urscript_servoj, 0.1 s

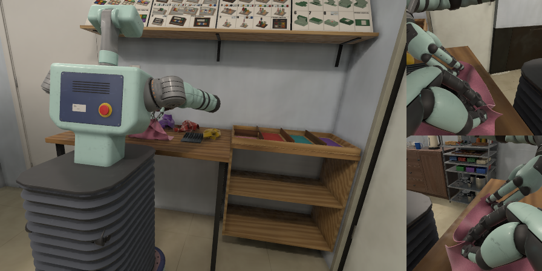R joints 78 45 -61 88 164 -99 6, 406 -51 932, -71 -3 -70, -5 100 0, 0, tips 13 36 103, 17 46 104, 3 47 103. L joints 76 51 -61 94 161 -92 6, 402 67 933, -71 -4 -71, -5 100 0, 0, tips 13 -36 102, 18 -45 104, 3 -45 103. Torso joints 188. Base. Camera -650 -471 1158, 95 13 -27, 15 -99 6
servoj([1.3594, 0.7924, -1.0679, 1.5300, 2.8579, -1.7327, 0.1124]) # right
rq_move(255) # right
set_thumb([0.013, 0.036, 0.103]) # right
set_index([0.017, 0.046, 0.104]) # right
set_middle([0.003, 0.047, 0.103]) # right
servoj([1.3284, 0.8953, -1.0683, 1.6327, 2.8186, -1.6104, 0.1073]) # left
rq_move(255) # left
set_thumb([0.013, -0.036, 0.102]) # left
set_index([0.018, -0.045, 0.104]) # left
set_middle([0.003, -0.045, 0.103]) # left
set_torso([0.188])
set_base([0.000, 0.000, 0.0000])

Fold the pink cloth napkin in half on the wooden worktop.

servoj([1.3600, 0.7811, -1.0707, 1.4983, 2.8631, -1.7497, 0.1026]) # right
set_thumb([0.014, 0.045, 0.099]) # right
set_index([0.018, 0.040, 0.102]) # right
set_middle([0.003, 0.046, 0.103]) # right
servoj([1.3308, 0.8836, -1.0712, 1.6031, 2.8243, -1.6257, 0.0994]) # left
set_thumb([0.014, -0.046, 0.098]) # left
set_index([0.017, -0.038, 0.101]) # left
set_middle([0.004, -0.044, 0.103]) # left
